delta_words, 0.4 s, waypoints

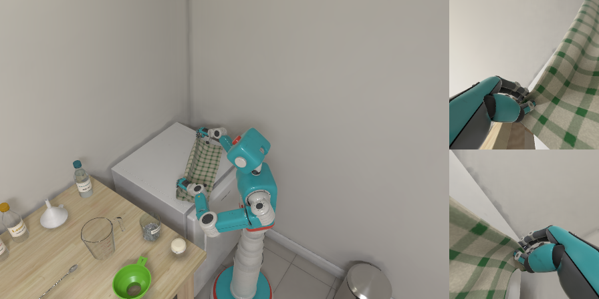R -85 1244 1526, -42 87 26, -74 -49 46, 3, tips 10 27 80, 14 39 82, 3 41 82, -9 38 80, -18 37 72. L -149 1246 1142, -42 82 39, 60 57 -56, 1, tips 12 -27 81, 14 -39 83, 2 -37 82, -8 -34 81, -18 -34 73. Camera 1322, 4 66 75, 100 -5 0

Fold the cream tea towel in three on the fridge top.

R left 51 down 45 away 9 tipaway 4 cw 5 tipleft 6 close 3t500505498i500496499m500499500r500499500 L left 51 down 41 away 7 tipaway 4 ccw 3 tipleft 5 close 1t500494498i499506498m500501499r500500499
